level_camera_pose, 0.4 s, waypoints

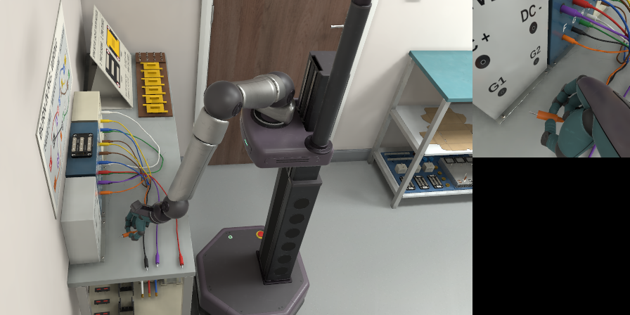R -204 1242 928, -38 86 -35, -46 15 87, 1, tips 17 35 107, 19 56 108, 6 45 63, -10 43 56, -22 42 51. Base. Camera 1295, 7 68 73, 99 -11 0
R449810482462586465454515587001t500500500i500500500m500500500r500500500l500500500 B500500500

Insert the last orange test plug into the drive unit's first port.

R441811478456587478486517598000t501505498i501496498m500499501r500500501l501499501
